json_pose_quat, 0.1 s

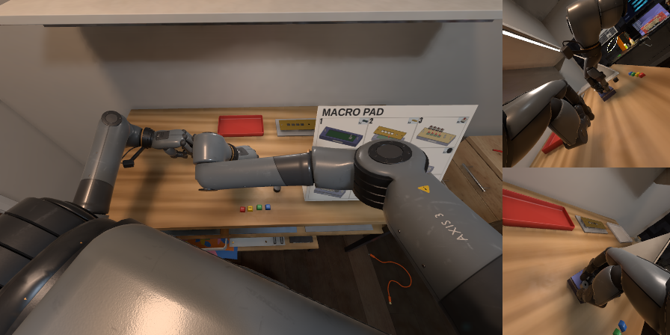R 446 190 42, -1 0 -100, 86 -52 -1, 15, tips 17 31 124, 25 63 125, 6 63 124, -13 40 67. L 420 359 65, 25 -47 -85, -40 75 -53, 0, tips 23 -44 81, 23 -47 124, 6 -44 75, -13 -41 67. Head 22 56. Camera 116 27 594, 52 21 -83, 37 -93 0
{"right": {"position": [0.446, 0.190, 0.042], "rotation": [0.003, -0.870, -0.492, 0.004], "gripper": 0.015, "thumb": [0.017, 0.031, 0.124], "index": [0.025, 0.063, 0.125], "middle": [0.006, 0.063, 0.124], "ring": [-0.013, 0.040, 0.067]}, "left": {"position": [0.420, 0.359, 0.065], "rotation": [0.067, -0.235, 0.932, -0.267], "gripper": 0.000, "thumb": [0.023, -0.044, 0.081], "index": [0.023, -0.047, 0.124], "middle": [0.006, -0.044, 0.075], "ring": [-0.013, -0.041, 0.067]}, "head": [0.382, 0.978]}

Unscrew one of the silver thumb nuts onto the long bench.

{"right": {"position": [0.446, 0.191, 0.043], "rotation": [-0.002, -0.897, -0.442, 0.000], "index": [0.025, 0.062, 0.125], "middle": [0.006, 0.062, 0.124], "ring": [-0.013, 0.041, 0.066]}, "left": {"position": [0.420, 0.359, 0.066], "index": [0.024, -0.046, 0.123]}}
